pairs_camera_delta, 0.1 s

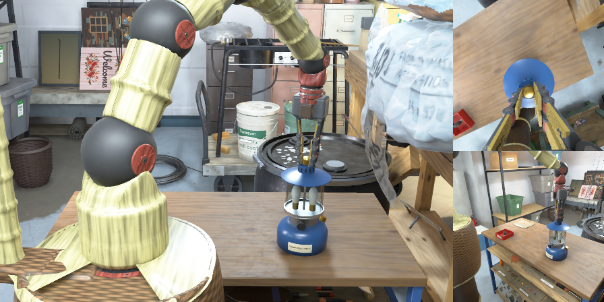R 227 17 1474, -1 94 35, 90 16 -40, 24. Camera 810, 1 -94 -35

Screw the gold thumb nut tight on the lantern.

position x=+0 y=+1 z=+2 rotation rx=-0.1 ry=+0.2 rz=-0.4 grip=+15
